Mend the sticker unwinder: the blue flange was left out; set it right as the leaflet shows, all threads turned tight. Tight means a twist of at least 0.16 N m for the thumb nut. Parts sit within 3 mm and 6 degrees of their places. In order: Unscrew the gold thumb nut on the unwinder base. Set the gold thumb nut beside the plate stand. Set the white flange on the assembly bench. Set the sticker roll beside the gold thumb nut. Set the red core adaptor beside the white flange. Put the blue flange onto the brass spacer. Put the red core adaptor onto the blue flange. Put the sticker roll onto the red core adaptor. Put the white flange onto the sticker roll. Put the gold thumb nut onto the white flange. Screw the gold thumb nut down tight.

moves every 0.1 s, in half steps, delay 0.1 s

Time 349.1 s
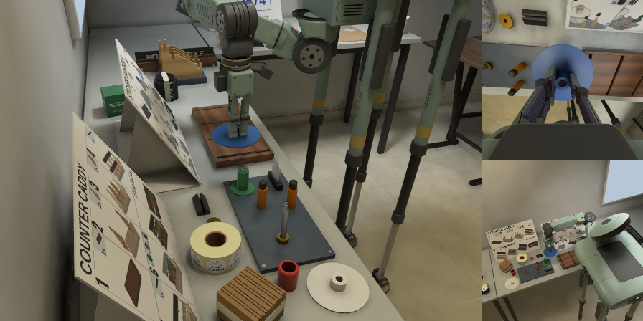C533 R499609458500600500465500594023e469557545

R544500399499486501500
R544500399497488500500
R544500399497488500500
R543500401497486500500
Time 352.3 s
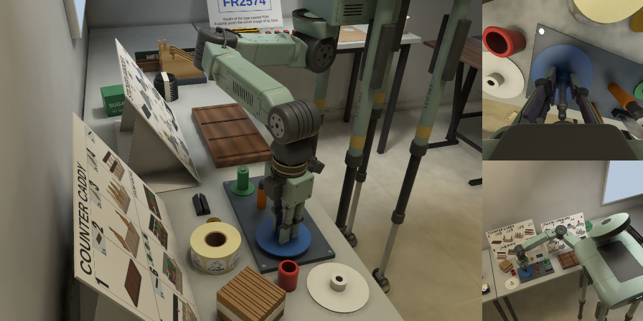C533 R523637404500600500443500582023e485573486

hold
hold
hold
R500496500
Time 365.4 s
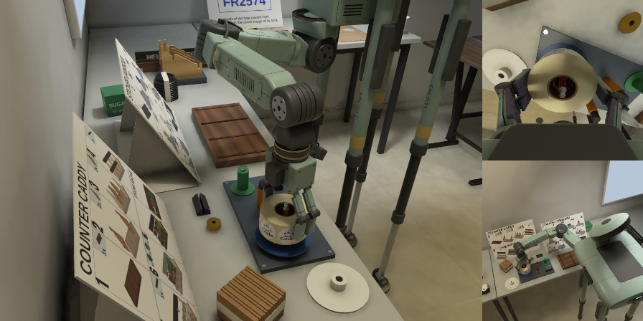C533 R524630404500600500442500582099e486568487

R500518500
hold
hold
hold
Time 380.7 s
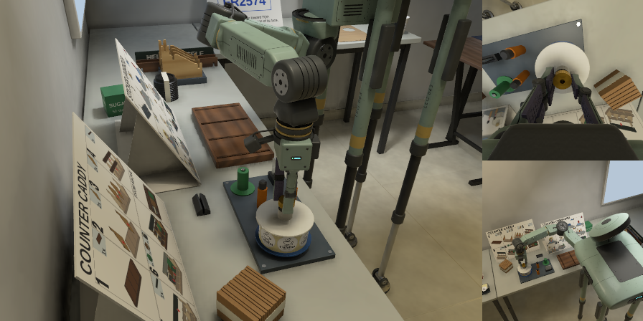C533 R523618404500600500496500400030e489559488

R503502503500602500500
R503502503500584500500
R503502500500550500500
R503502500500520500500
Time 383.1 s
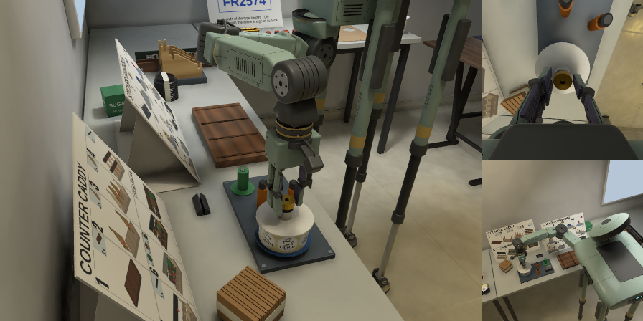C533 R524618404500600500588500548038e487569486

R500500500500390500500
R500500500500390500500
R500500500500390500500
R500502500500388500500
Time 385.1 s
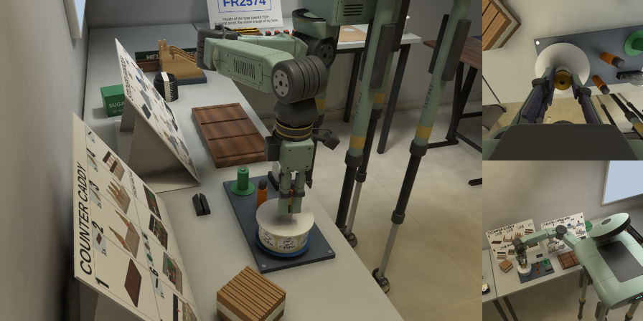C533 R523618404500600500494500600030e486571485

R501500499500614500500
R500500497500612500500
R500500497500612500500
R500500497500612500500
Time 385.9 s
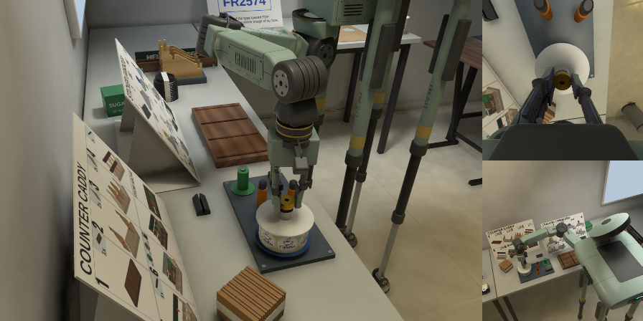C533 R524619404500600500600500497030e487564487

R499500499500614500500
R499500499500612500500
R499500499500616500500
R499500499500616500500e500498500
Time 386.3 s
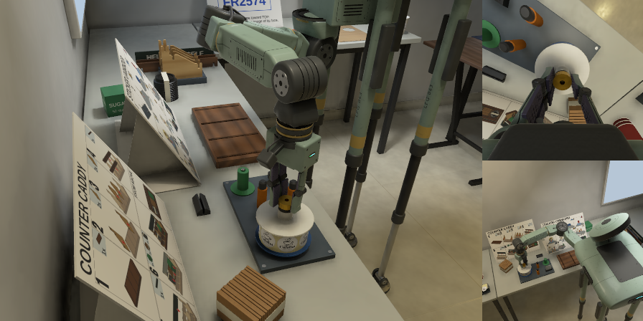C533 R524619404500600500565500424030e488560488

R499500499500616500500
R499500499500614500500
R500500500500614500500e500502500
R500500500500610500500e497508500
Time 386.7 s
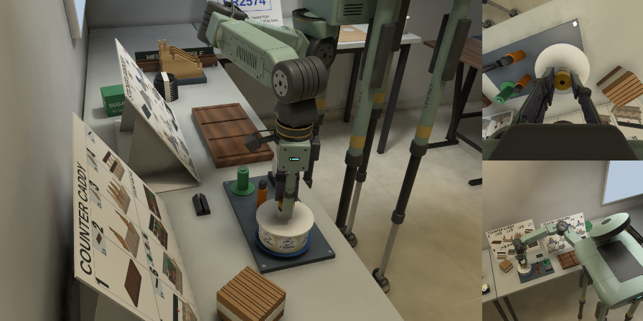C533 R524619404500600500487500401030e489558488

R500500500500590500500
R500500500500568500500
R500500500500536500500
hold
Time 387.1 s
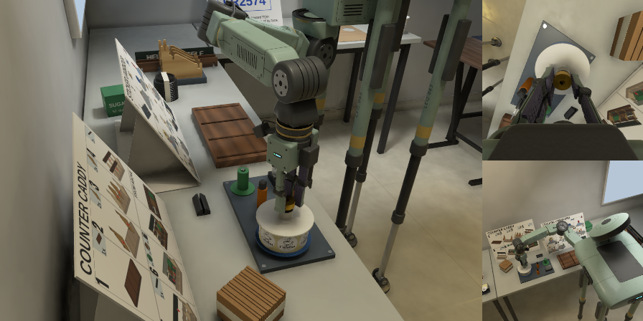C533 R524619404500600500428500430030e489558488

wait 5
R501500501
hold
hold
R501500501500484500510
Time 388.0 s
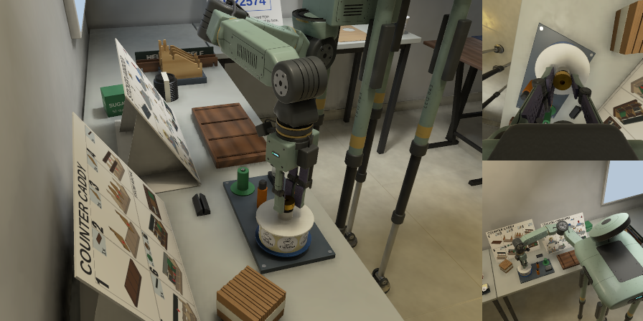C533 R524619404500600500425500434030e489557488

R501500501500464500508
R501500501500432500500
R500500500500404500500
R499500499500392500500
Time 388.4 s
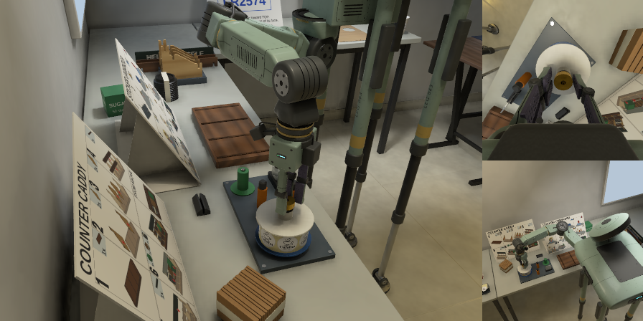C533 R524619404500600500453500412038e489559488

R500502500500390500500
R500502500500386500500
R500500500500388500500
R500500500500388500500
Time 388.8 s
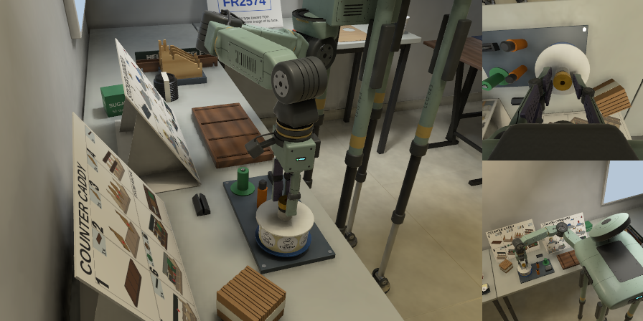C533 R524619404501600500532500405038e488563487

R500500500500388500500
R500500500500390500500
R500500500499390501500
R500500500500390500500e498522493
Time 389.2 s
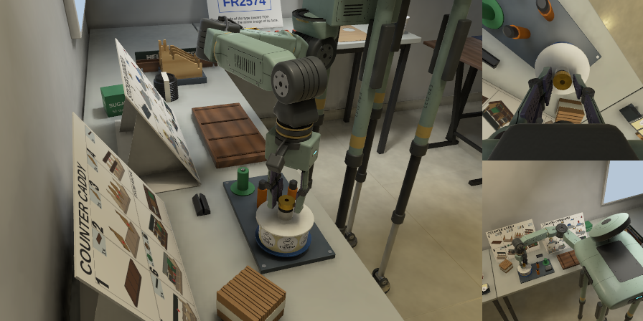C533 R524619404500600500591500459038e487567486

R500500500500388500500
R501500499500386500500
R500500500500386500500
R500500500500390500500
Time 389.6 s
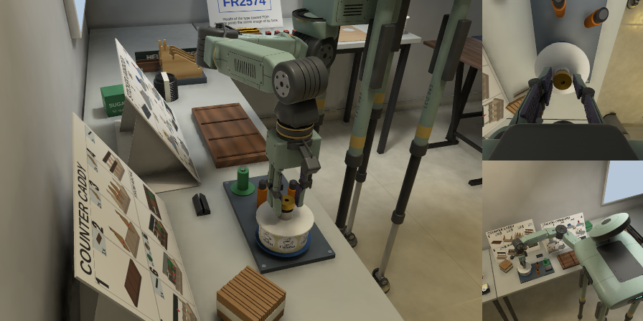C533 R524619404500600500592500539038e486571485

R500502500500388500500
R500502500500388500500
R500500500500388500500
R500498500500388500500
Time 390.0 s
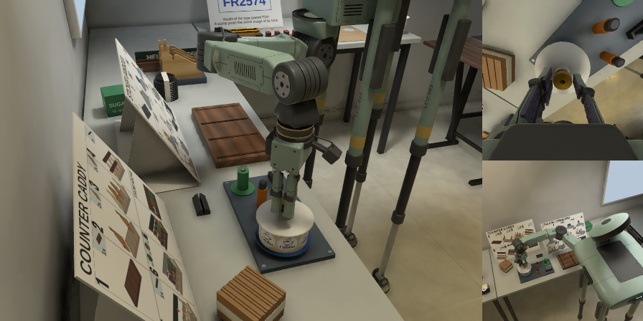C533 R524619404500600500534500594038e486573485

R500500500500386500500
R500500500500388500500
R500500500500388500500
R500500500500390500500e500492503
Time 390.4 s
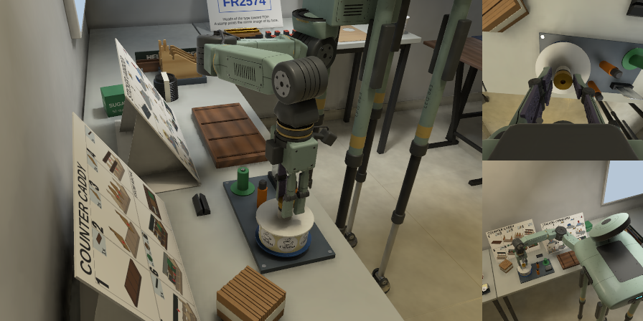C533 R524619404500600500455500589038e486575485

R500500500500392500500
R499500501500410500500
R500500500500436500482
R500500500500470500500
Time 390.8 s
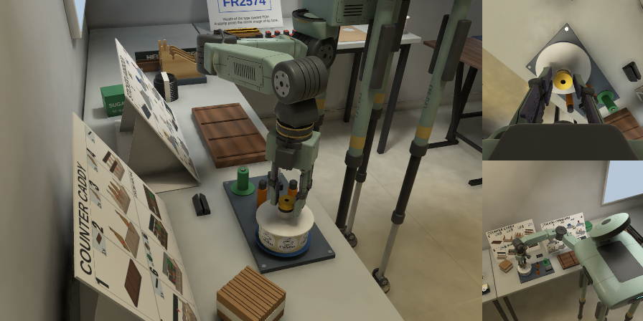C533 R524619404500600500407500538038e486574485

R500500500500508500500
R501500499500556500500
R501500499500594500500
R501500499500610500500
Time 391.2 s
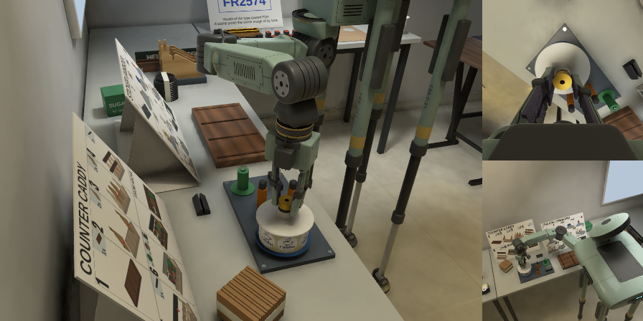C533 R524619404500600500416500554030e486574485

R501500499500614500500
R501500499500614500500
R501500499500614500500
R501500499499616501500
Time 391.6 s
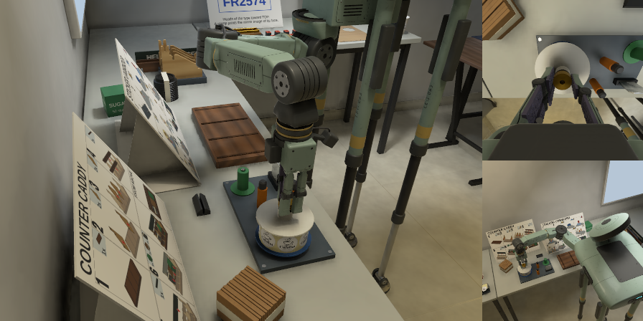C533 R524619404500600500483500598030e486571485

R501500499500614500500
R501500499500614500500
R501500499500614500500
R501500499500614500500
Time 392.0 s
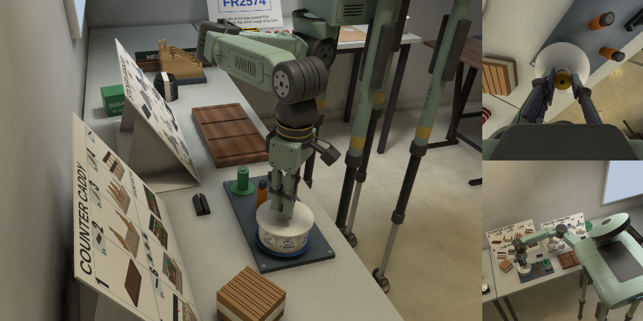C533 R524619404500600500562500579029e487568486

R500500500500612500500
R500500500500614500500
R500500500500614500500
R500500500500614500500
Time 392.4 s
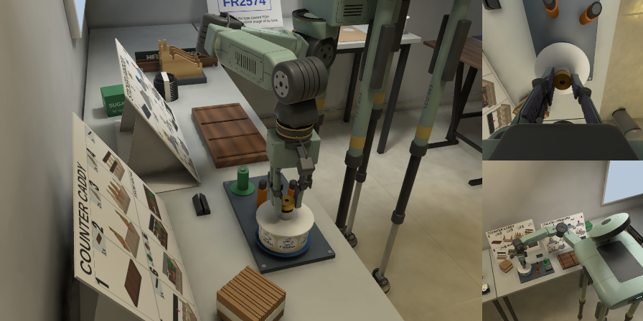C533 R524619404500600500600500507029e487564487

R500500500500612500500
R500500500500614500500
R500500500500616500500
R500500500500614500500e500498500
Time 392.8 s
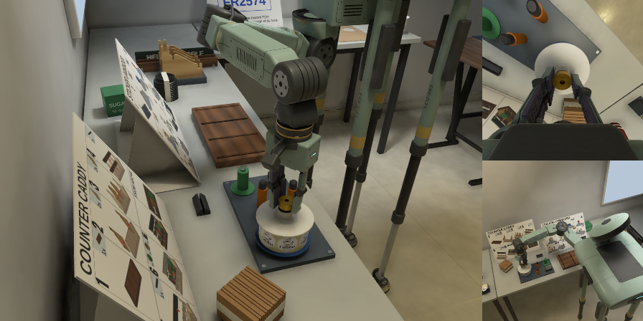C533 R524619404500600500573500431029e489560488

R501500501500612500500
R501500501500614500500e501494501
R501500501500612500500e499506499
R501500501500614500500
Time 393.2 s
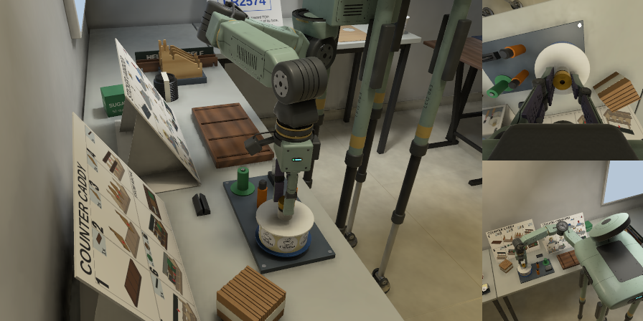C533 R524619404500600500499500400029e489558488

R501500501500612500500e501494501
R501500501500590500500
R503500500500568500500
R503500500500536500500
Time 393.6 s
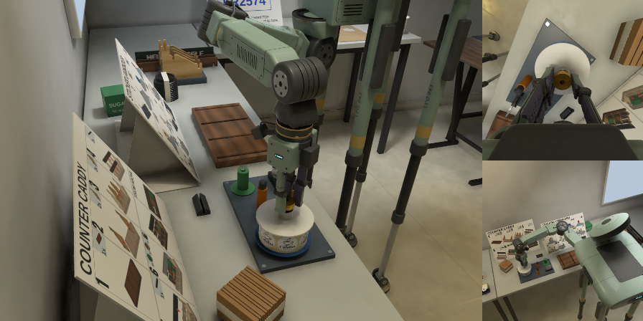C533 R524619404500600500433500426029e489558488

hold
hold
R503500500500484500510
R503500500500464500508
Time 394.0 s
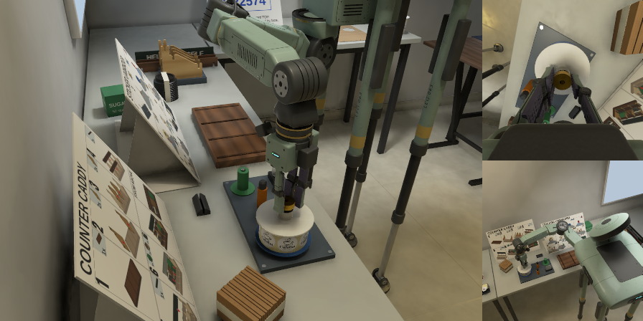C533 R524619404500600500426500432029e490557488

R501500501500432500500
R500500500500404500500
R499502499500390500500
R499500499500388500500
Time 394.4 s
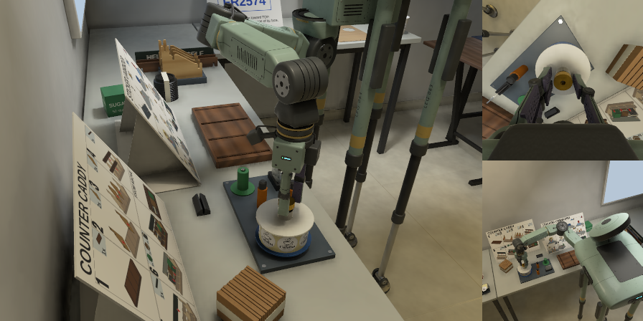C533 R524619404500600500472500404038e489559488

R500500500500388500500
R500500500500388500500
R500502500500386500500
R500500500500386500500
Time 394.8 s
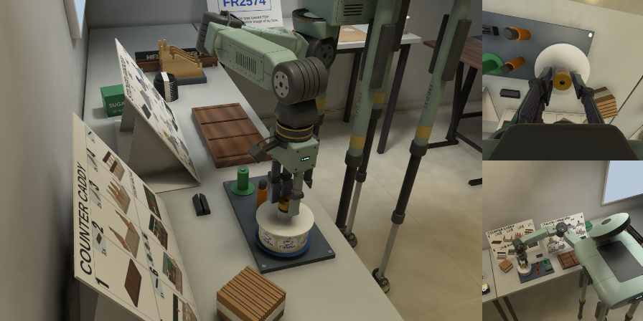C533 R524619404500600500552500415038e487564487

R500500500500390500500
R500500500500388500500
R500500500500388500500
R500500500500388500500
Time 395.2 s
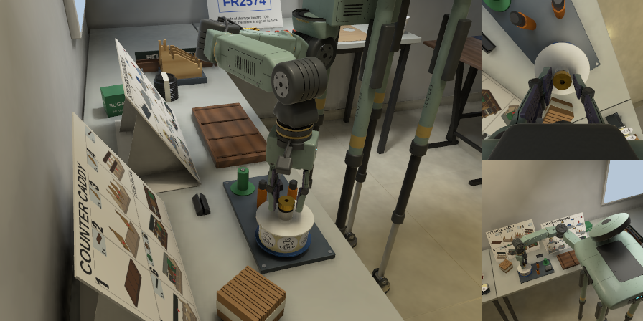C533 R524619404500600500598500479038e487567486

R500500500500386500500
R500500500500386500500
R500502500500390500500
R500500500500388500500
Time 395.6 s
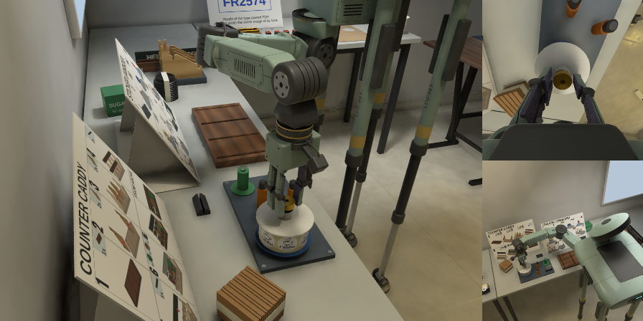C533 R524619404500600500581500558038e486570486

R500500500500390500500e500518494
R500500500500388500500
R500502500500388500500
R500498500500388500500
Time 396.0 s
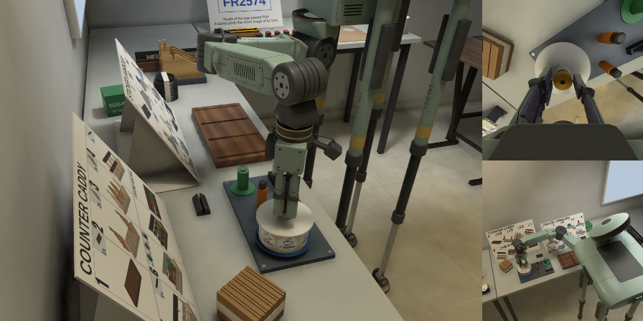C533 R524619404500600500514500599038e486573485

R500500500500388500500
R500500500500390500500
R500500500500388500500
R500500500500392500500e500500500
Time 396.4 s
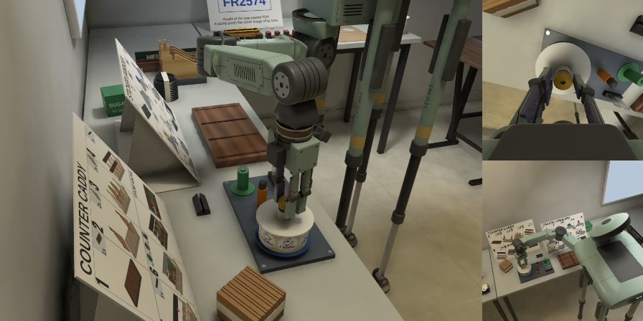C533 R524619404500600500438500578038e486575484

R500500500500410500500e499484507
R500500500500436500482
R500500500500472500500
R500500500500508500500
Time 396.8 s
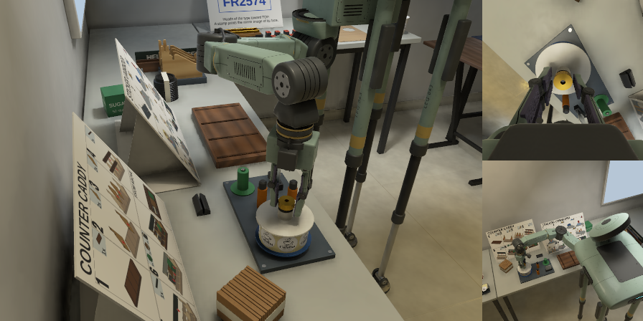C533 R524619404500600500405500531036e486573485

R500500500500554500500
R503500500500594500500
R503500500500612500500
R503500500500612500500
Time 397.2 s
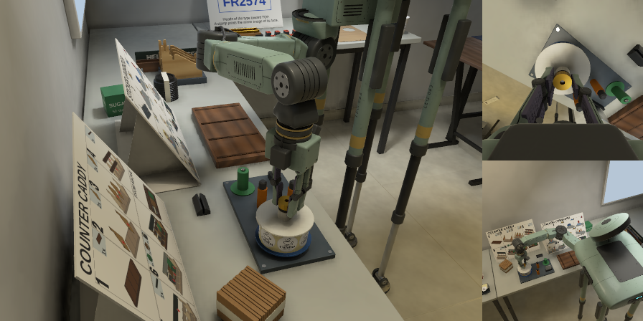C533 R524619404500600500429500570030e486572485

R503500500500614500500
R501500499500614500500
R501500499500614500500
R501500499500616500500
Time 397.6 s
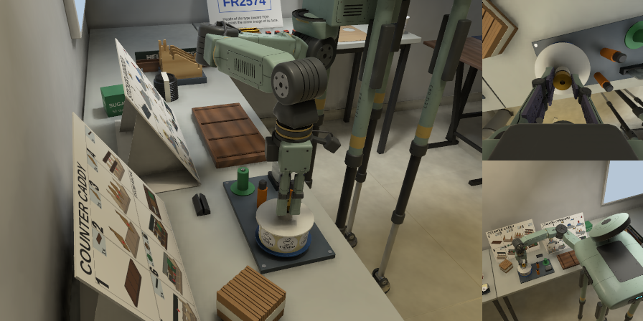C533 R524619404500600500503500600030e486570486

R501500499500618500500
R501500499500612500500
R501500499500614500500
R501500499500616500500
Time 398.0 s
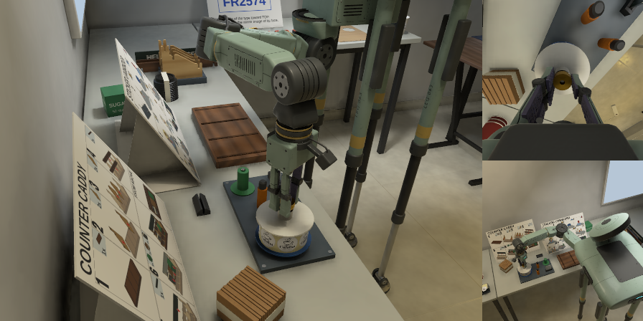C533 R524619404500600500576500564030e487566486

R501500499500612500500
R501500499500614500500
R501500499500614500500
R501500499500612500500
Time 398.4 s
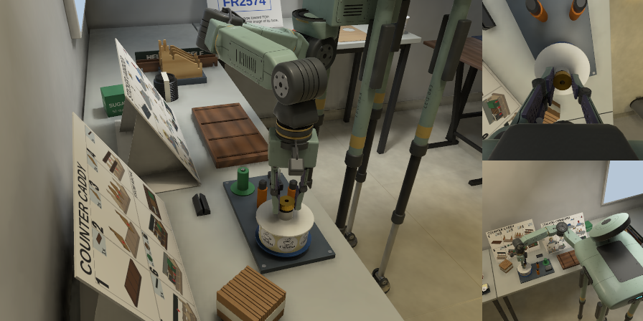C533 R524619404500600500599500487030e488562487

R500500500500614500500
R500500500500616500500e499502499
R500500500500612500500
R500500500500612500500e503494500
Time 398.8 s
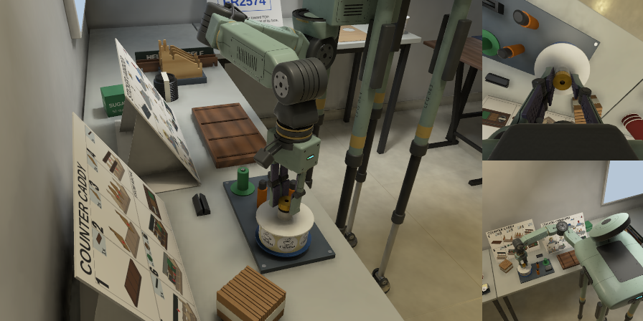C533 R524619404500600500557500418030e489559488

R500500500500614500500e500506497
R500500500500612500500
R500500500500614500500e503494500
R500500500500608500500
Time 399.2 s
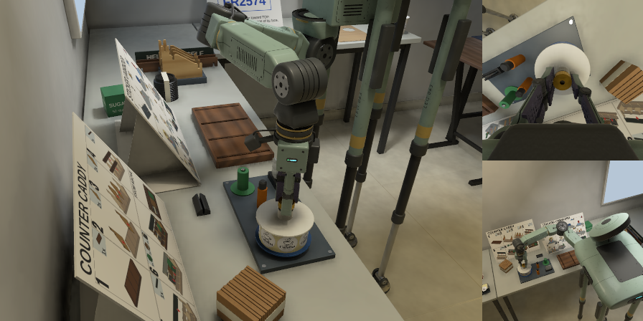C533 R524619404500600500478500403030e489559488

R500500500500590500500
R501500501500566500500
R501500501500536500500
R501500501500512500500
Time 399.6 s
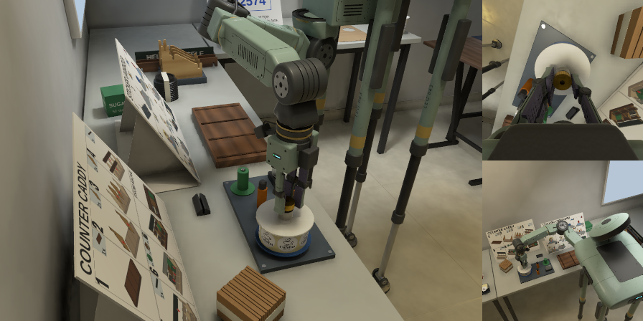C533 R524619404500600500427500432030e490556488

hold
hold
R501500501500484500510
R501500501500464500508
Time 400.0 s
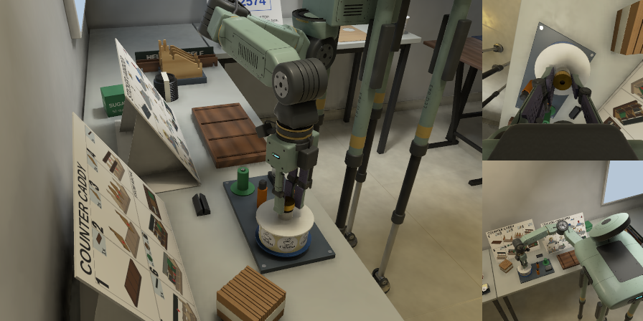C533 R524619404500600500426500433030e490556488

R500500500500432500500
R499500499500404500500
R500500500500390500500
R500500500500386500500
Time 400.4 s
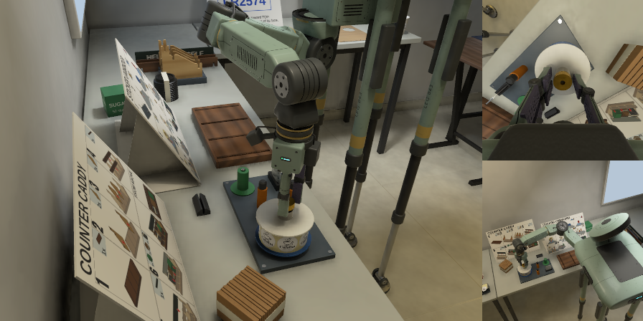C533 R524619404500600500473500404038e489558488

R500500500500388500500
R500502500500386500500
R500500500500390500500
R500500500500388500500
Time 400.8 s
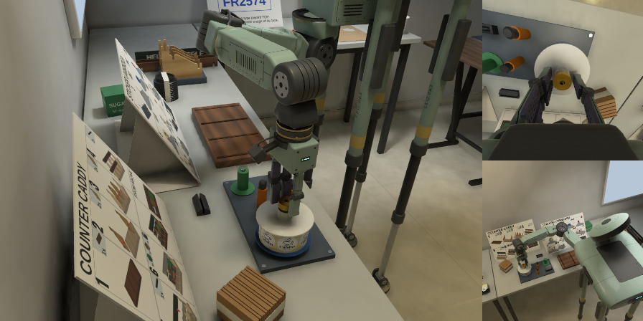C533 R524619404500600500552500414038e488563487

R500500500500386500500
R500502500500386500500
R500500500500388500500
R501500499500386500500
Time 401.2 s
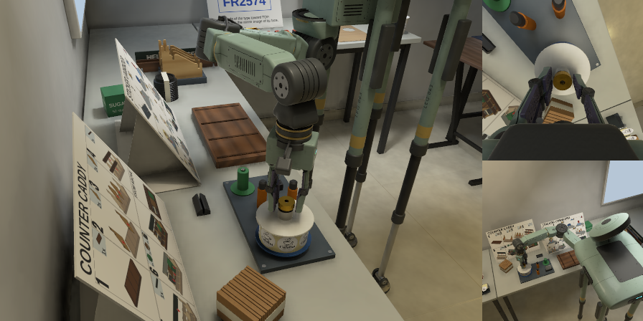C533 R524619404500600500598500480038e487567486

R500500500500388500500
R500500500500388500500
R500500500500386500500
R500502500500388500500
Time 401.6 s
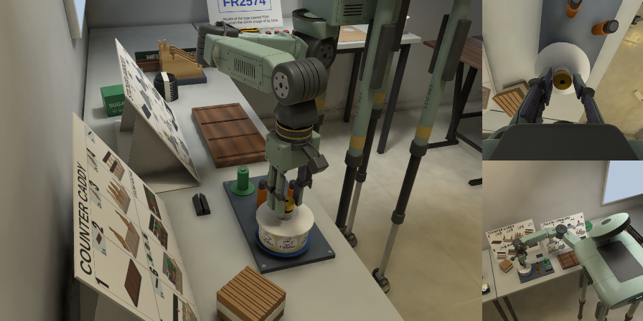C533 R524619404500600500582500558038e486570486

R500500500500386500500
R500498500500388500500
R500500500500386500500
R500502500500390500500
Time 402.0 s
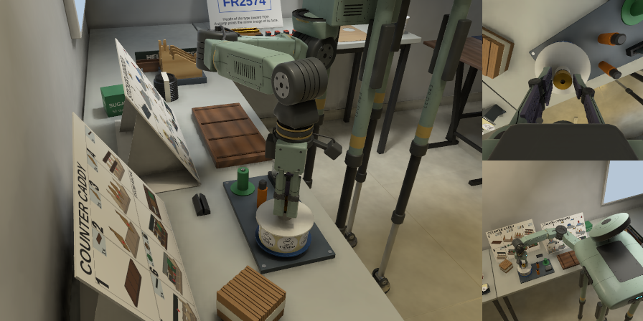C533 R524619404500600500513500599038e486572485

R500500500500386500500
R500498500500386500500e499516499
R500500500500388500500
R500502500500390500500
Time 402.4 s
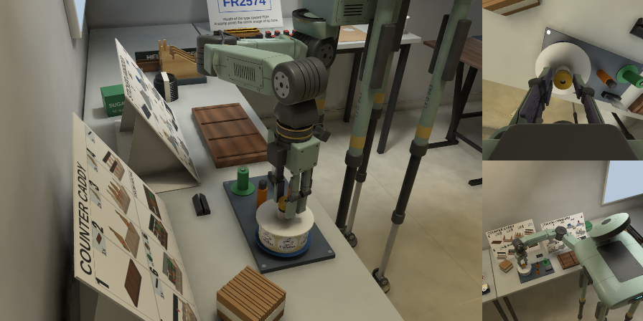C533 R524619404500600500435500576038e486575485

R500500500499388501500
R500500500499390501500
R500500500500412500500
R500500500500434500482
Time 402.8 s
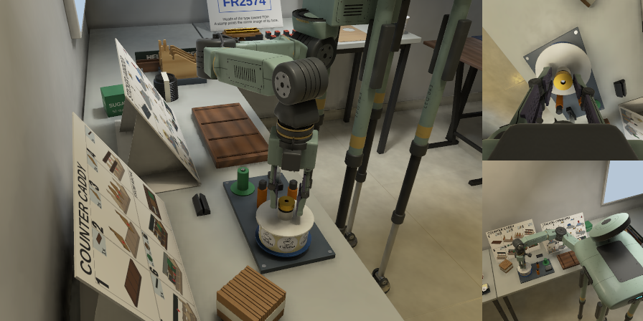C533 R524619404500600500400500508038e486576484

R500500500500470500500
R500500500500510500500
R500500500500556500500e500476506
R500500500500592500500
